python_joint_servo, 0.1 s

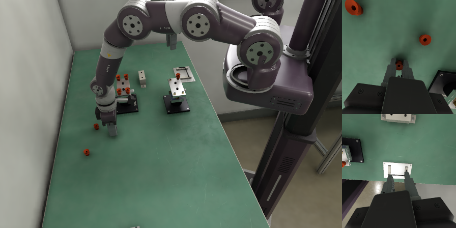R joints 2 26 35 93 0 26 -47, 435 -204 992, 0 0 -100, 71 -70 0, 27. L joints 8 70 13 72 0 25 21, 516 251 840, 0 0 -100, 47 -88 0, 18. Torso joints 834. Base. Camera 74 808 1554, 25 -69 -68, -94 -34 -1
right.servo_j([0.041, 0.456, 0.612, 1.628, -0.004, 0.447, -0.828])
right.gripper.move(0.027)
left.servo_j([0.136, 1.230, 0.221, 1.248, 0.000, 0.443, 0.358])
left.gripper.move(0.018)
torso.move(0.834)
base.move(0.000, 0.000, 0.000)

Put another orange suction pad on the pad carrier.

left.servo_j([0.136, 1.201, 0.226, 1.272, 0.000, 0.442, 0.359])
left.gripper.move(0.010)
